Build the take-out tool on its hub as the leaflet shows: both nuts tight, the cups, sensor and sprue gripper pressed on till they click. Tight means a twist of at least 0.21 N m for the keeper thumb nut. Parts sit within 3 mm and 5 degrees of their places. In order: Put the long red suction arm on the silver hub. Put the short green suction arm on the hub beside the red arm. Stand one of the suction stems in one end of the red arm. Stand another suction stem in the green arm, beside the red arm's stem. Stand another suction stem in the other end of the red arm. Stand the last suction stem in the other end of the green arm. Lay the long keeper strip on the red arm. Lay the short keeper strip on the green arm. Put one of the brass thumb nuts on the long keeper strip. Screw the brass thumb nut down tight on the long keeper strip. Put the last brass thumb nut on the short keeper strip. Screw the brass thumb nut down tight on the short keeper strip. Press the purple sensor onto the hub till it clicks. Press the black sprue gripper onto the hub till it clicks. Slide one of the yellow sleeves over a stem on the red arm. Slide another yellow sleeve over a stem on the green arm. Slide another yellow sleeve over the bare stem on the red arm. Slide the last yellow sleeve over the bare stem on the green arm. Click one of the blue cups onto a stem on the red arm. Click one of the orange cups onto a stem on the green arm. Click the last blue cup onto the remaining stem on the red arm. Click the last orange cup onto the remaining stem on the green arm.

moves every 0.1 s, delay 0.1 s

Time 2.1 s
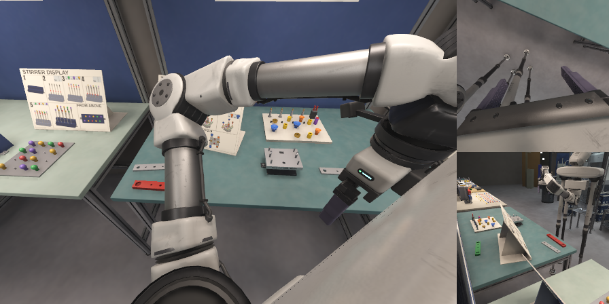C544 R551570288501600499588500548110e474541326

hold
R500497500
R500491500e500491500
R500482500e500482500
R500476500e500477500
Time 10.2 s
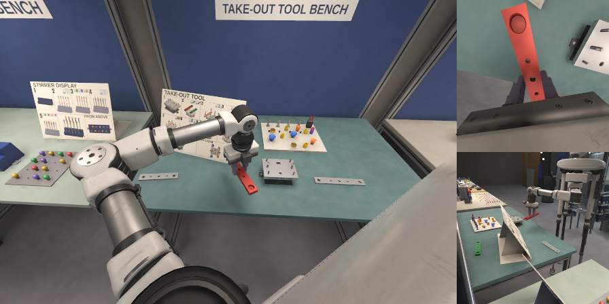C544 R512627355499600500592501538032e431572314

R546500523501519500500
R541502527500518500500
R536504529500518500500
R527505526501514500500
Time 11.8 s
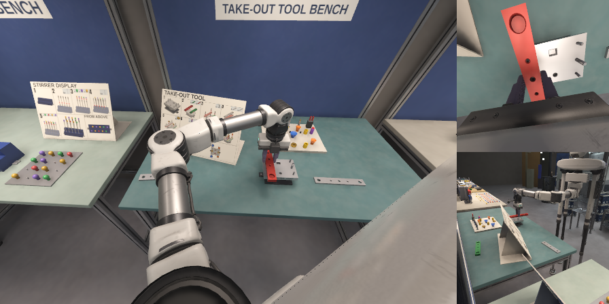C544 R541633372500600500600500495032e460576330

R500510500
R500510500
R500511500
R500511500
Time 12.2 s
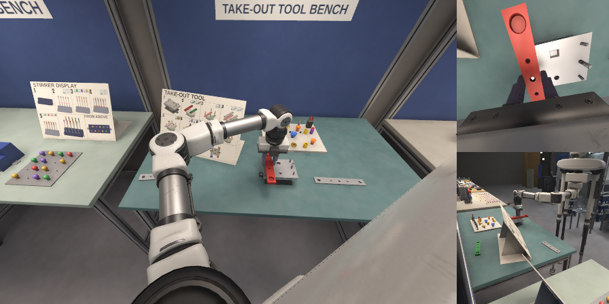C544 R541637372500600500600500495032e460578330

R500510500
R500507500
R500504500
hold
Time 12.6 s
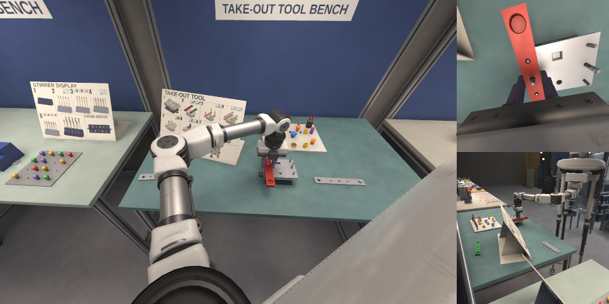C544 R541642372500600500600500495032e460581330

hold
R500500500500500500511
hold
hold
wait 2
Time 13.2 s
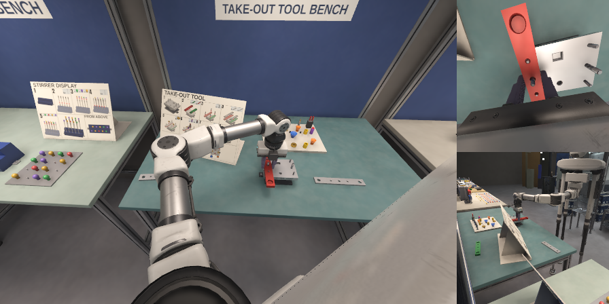C544 R541643372500600500600500495039e460581331

hold
R500498500
R500485500
R500470500
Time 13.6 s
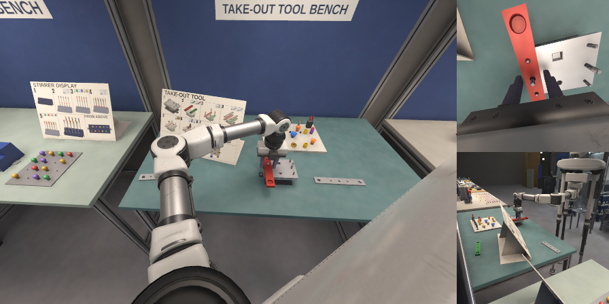C544 R541642372500600500600500495043e460581330

R500460500
R500460499
R500470500
R500483500
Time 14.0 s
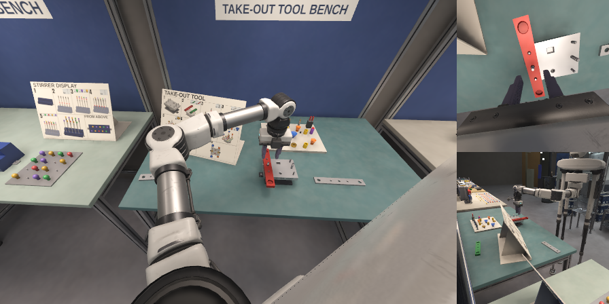C544 R541625372501600500600499495043e460573330

R500493500
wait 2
R500500500
hold
B502497500
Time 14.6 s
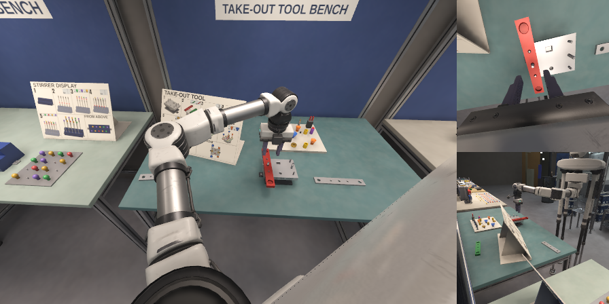C544 R541622372501600500600499495043e460570330

B506491499
B510485499
B514479499
B518474499
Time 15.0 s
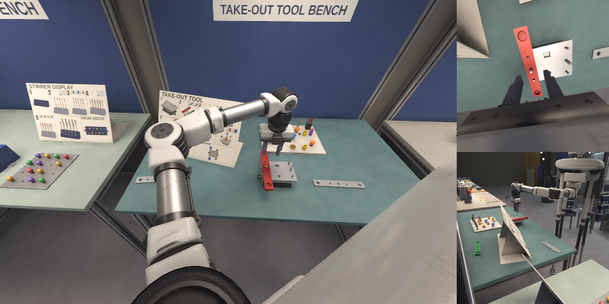C544 R541622372501600500600499495043e459570329

B521469498
B524465498
B526462498
B527460498
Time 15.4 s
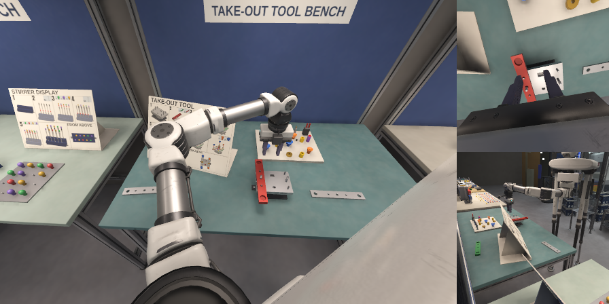C544 R541622372501600500600499495043e459570328

B527459497
B527459497
B527460498
B526462498
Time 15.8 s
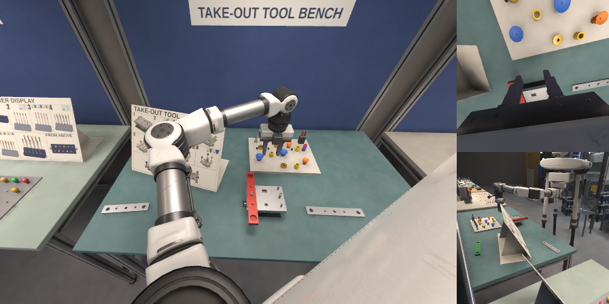C544 R541622372501600500600499495043e459570328

B524464498
B522468498
B519472498
B515477499
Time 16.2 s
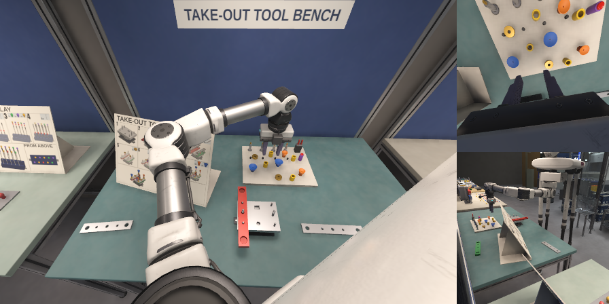C544 R541622372500600500600500495043e459570328

B512483499
B508489499
hold
hold
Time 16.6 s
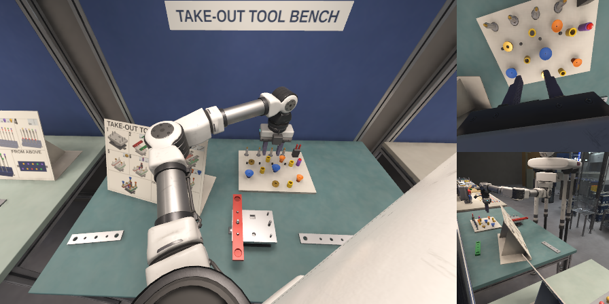C544 R541622372501600500600499495043e460570330

hold
hold
hold
hold
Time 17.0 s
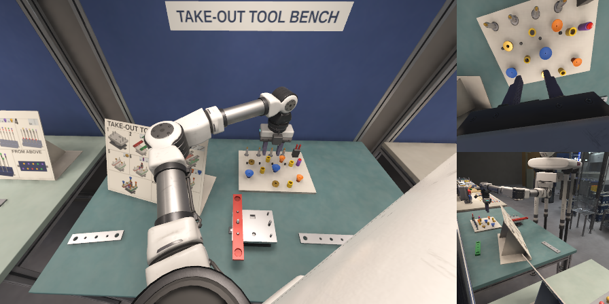C544 R541622372501600500600499495043e460570330

hold
R488495501
R475490502
R465486502
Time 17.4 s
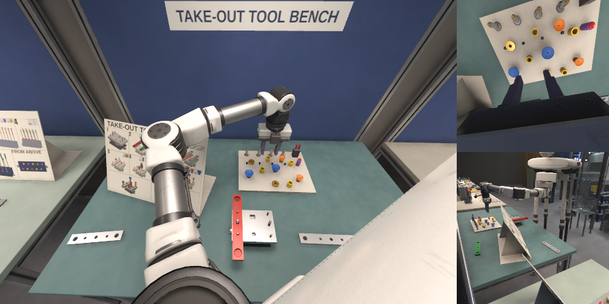C544 R538621372501600500600499495043e459570330

R460485502
R457485502500500501500
R457485502
R460488503
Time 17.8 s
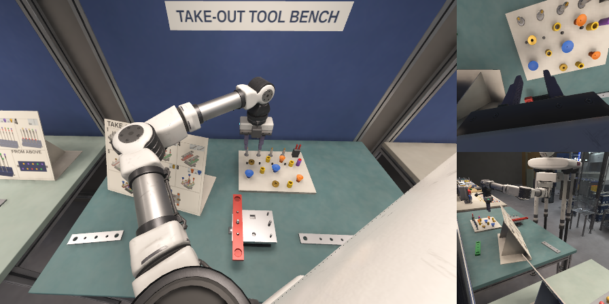C544 R520614374500600500600500495043e446567324

R465492502
R475498501
R484502501
R493503501
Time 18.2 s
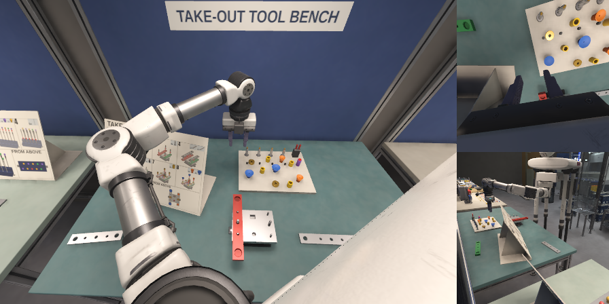C544 R507612375500600500600500495043e437566318

hold
hold
R500500500
B501501499
B507505491
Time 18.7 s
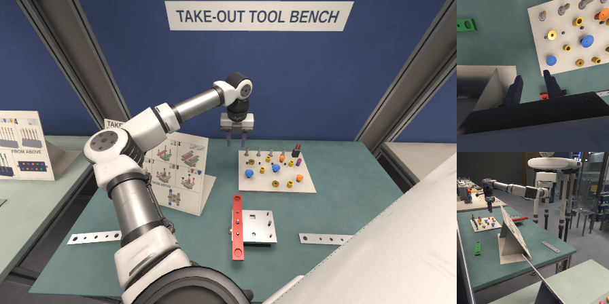C544 R506612375500600500600500495043e436566318

B518514476
B531522460
B540528448
B545531443
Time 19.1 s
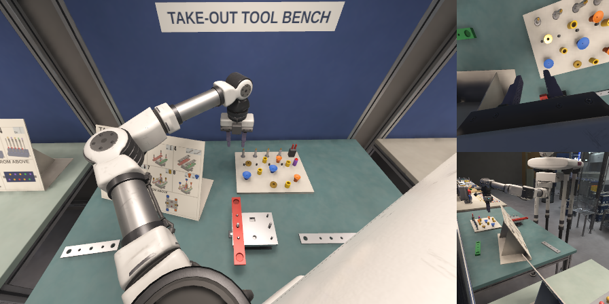C544 R506612375500600500600500495043e436566318

B543530445
B537526453
B527519465
B514509481
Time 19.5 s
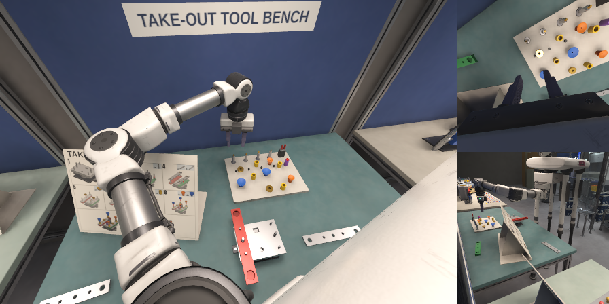C544 R506612375500600500600500495043e437566317

hold
hold
hold
hold
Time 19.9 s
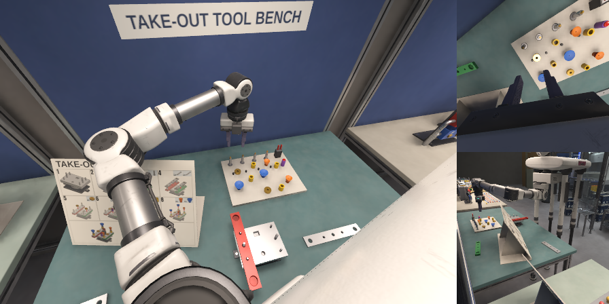C544 R506612375500600500600500495043e436566318

hold
hold
hold
Re500490498
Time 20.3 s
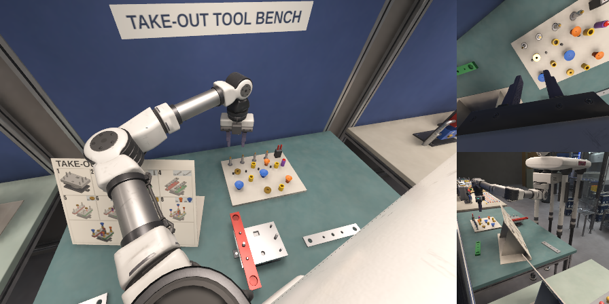C544 R506612375500600500600500495043e436566318

Re501474495
R500500500e503464493
R500500499e505462492
Re508463492
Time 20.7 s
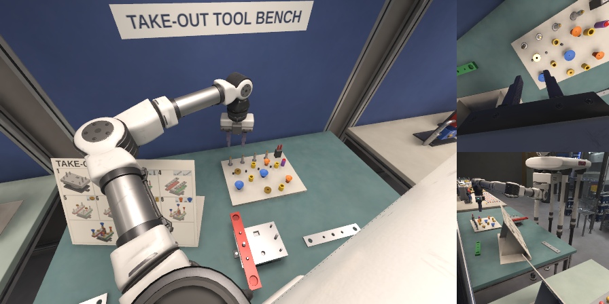C544 R506612375500600500600500495043e437557316

Re510464492
R500500500e513466492
R500500500499500500500e515467492
R499500500e517469492
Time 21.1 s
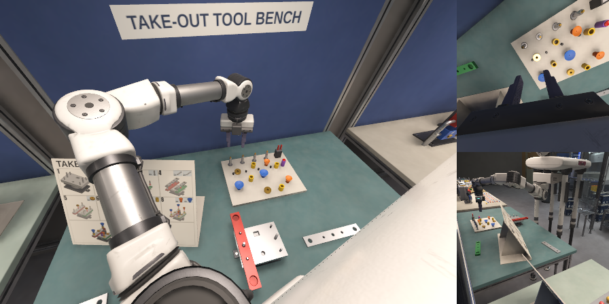C544 R506612375500600500600500495043e441541312

Re514475493
hold
hold
hold
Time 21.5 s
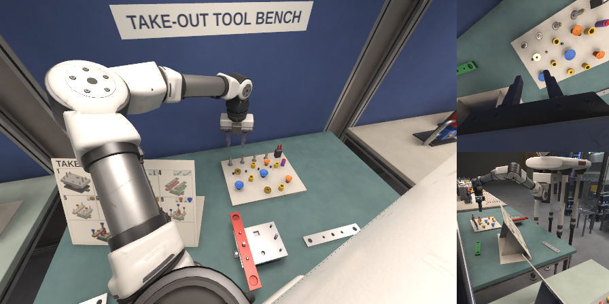C544 R506612375500600500600500495043e446531310

hold
hold
R484505501501484500507e484512497
R467510502501468500500e467527494
R454514503500465499500e461534491
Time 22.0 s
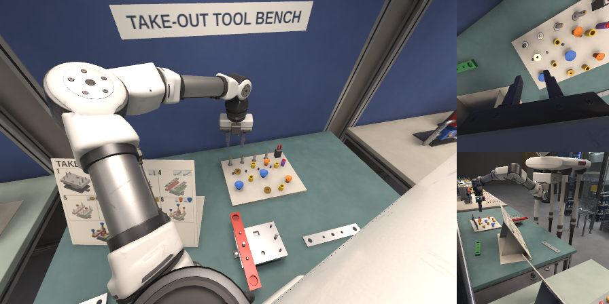C544 R503613375500600500600500504043e443533309

R449516504500468500500e462536489
R448517504500471500500e467531486
R448517504500473500500e475518484
R447517504500475500500
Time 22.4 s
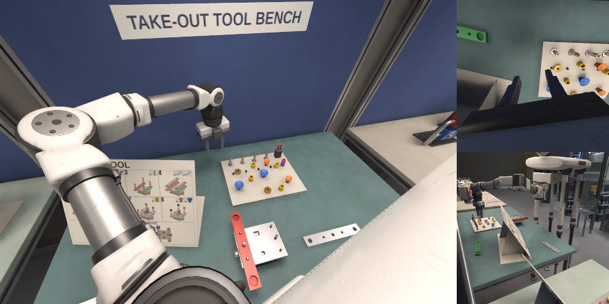C544 R482620377500600500586500551050e428548304

R447517504500476500500
R447518503500476501500
R448518504501475501500
R448519504501474500500
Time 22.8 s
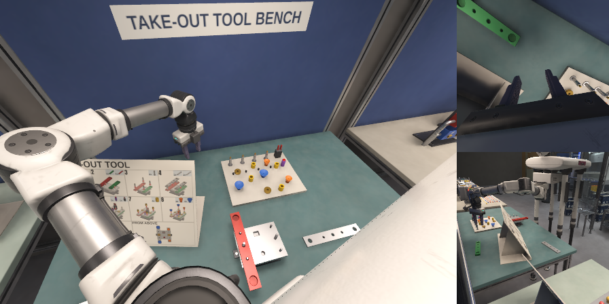C544 R459628379500600500561500579050e420552298

R448519504500473500500
R451519504500471500500
R456519503500470500500
R467516502500475501500
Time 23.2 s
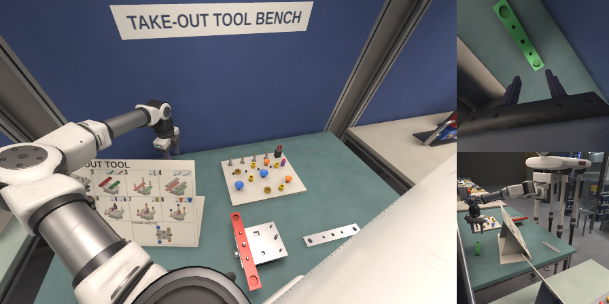C544 R436636381500600500524500597050e415557294

R480513502500483501500
R491508501500492500500
hold
hold
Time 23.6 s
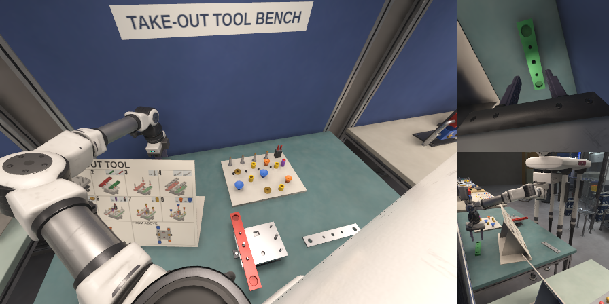C544 R426642381500600500496500600050e414561294

hold
hold
Re502495500
Re507484503
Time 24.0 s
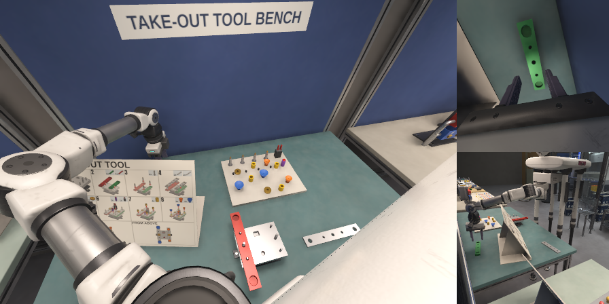C544 R426642381500600500496500600050e414560294

Re512475506
R500500499500499500500e516470508
Re518471509
Re519474509
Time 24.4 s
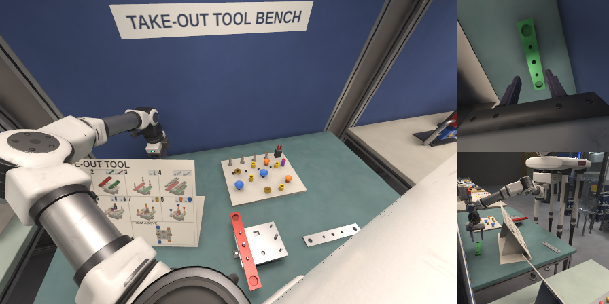C544 R426642381500600500496500600050e419551296

R499500500e520477510
Re521479510
R499499500e522481510
Re522483510
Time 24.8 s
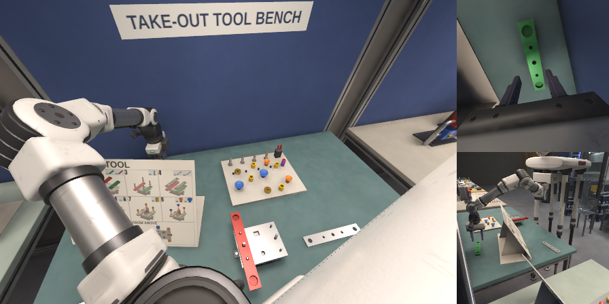C544 R426641382500600500496500600050e428541301

hold
Re507495503
R499501499
hold
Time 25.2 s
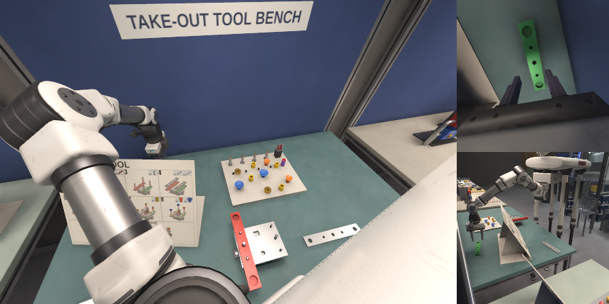C544 R426641382500600500496500600050e434536304

hold
R498511501e493511502
R495522503e487522503
R493529503e484528503
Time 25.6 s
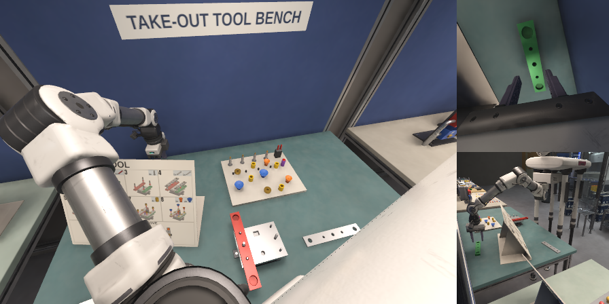C544 R425645382500600500496500600050e433538304

R493528503e484529501
R496522502e488523500
R498515501e493515500
R500507500
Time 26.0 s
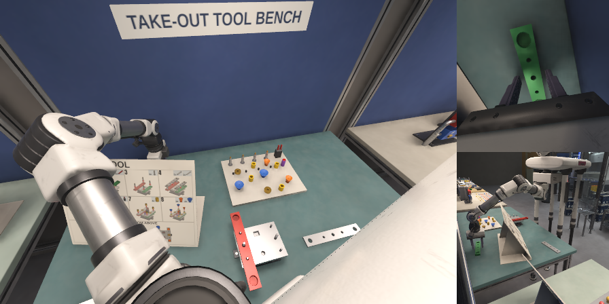C544 R423655383500600500496500600050e427549305

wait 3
R500500500500500500460
R500500500500500500460
R500500500500500500460
hold
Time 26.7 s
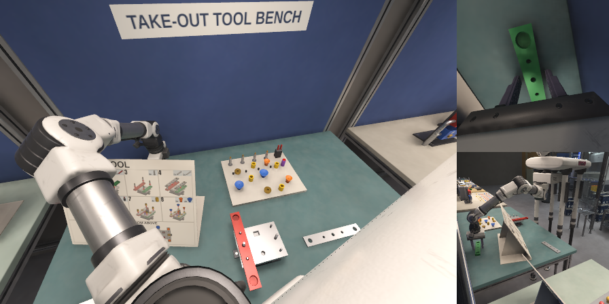C544 R423656383500600500496500600050e426551305

hold
R500500500500500500466
R500498500
R500484500e495496493
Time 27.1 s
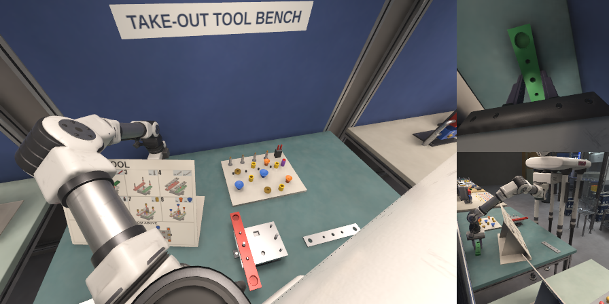C544 R423656383500600500496500600032e426551305

R500467501e491492486
R500453500e489490482
R500447500e488492481
R500447501e488497483
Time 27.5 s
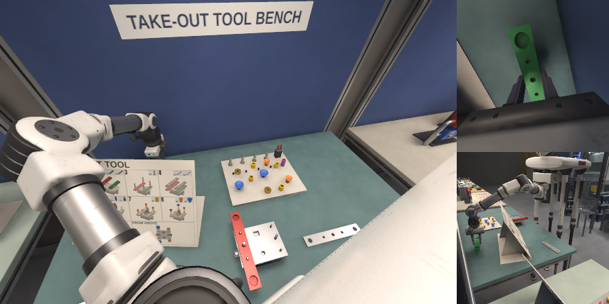C544 R423644383500600500496500600032e423548300

R500453501e490501487
R500466500e492504491
R500479500e495504495
R500490500e498502499
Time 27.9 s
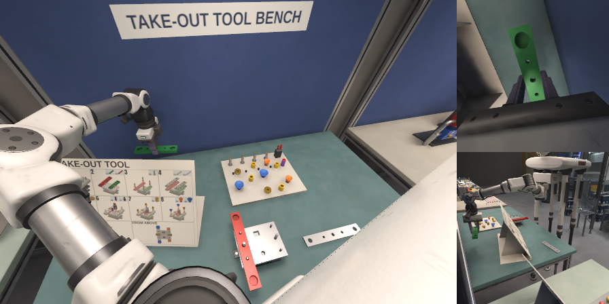C544 R423624383500600500496500600032e419547293

Re499502500
hold
hold
hold
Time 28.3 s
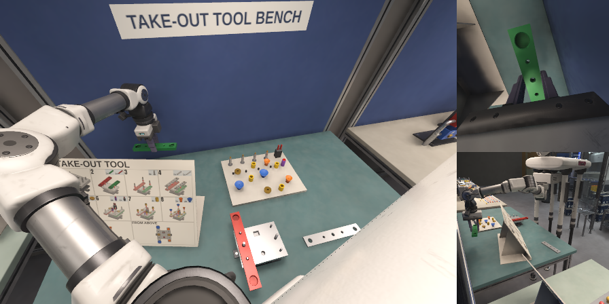C544 R423622383500600500496500600032e418548293

B498498501
B496494502
B493490504
B491486505
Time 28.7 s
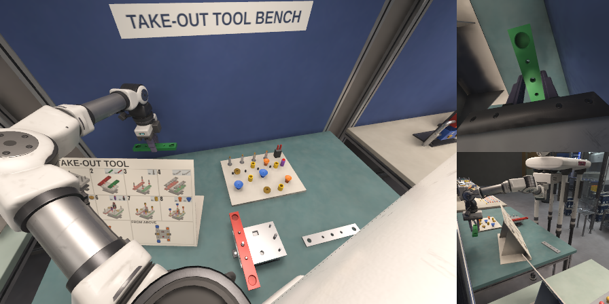C544 R423622383500600500496500600032e418548293

B489482506
B486479507
B484475509
B482472510
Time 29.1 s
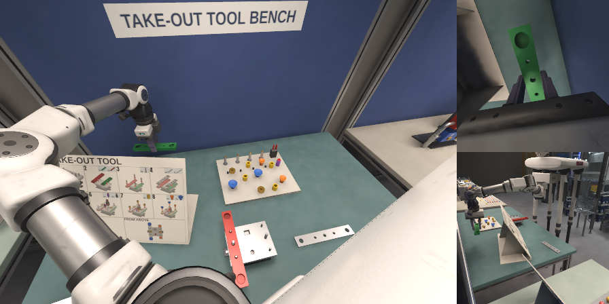C544 R423622383500600500496500600032e417548293

B480469511
B478466512
B476464514
B475462514
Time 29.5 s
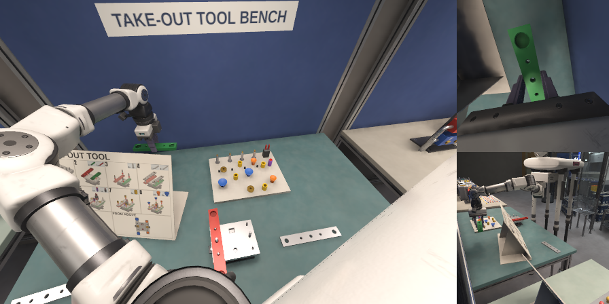C544 R423622383500600500496500600032e416548294

B474460514
B473458515
B472456516
B471456516
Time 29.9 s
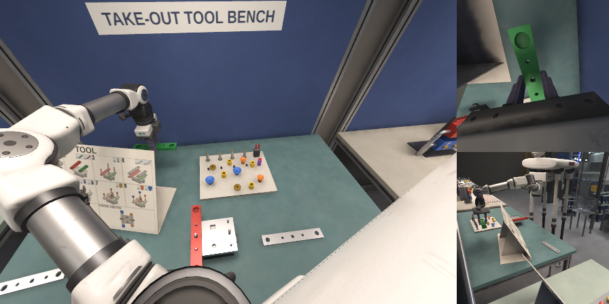C544 R423622383500600500496500600032e416548294

B471456516
B471455516
B471455516
B472456516
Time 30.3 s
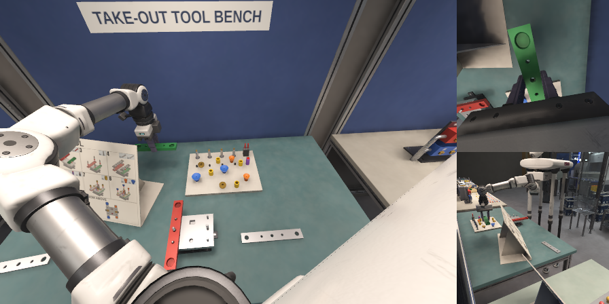C544 R423622383500600500496500600032e416548294

B473458515
B473459515
B474461514
B476462513
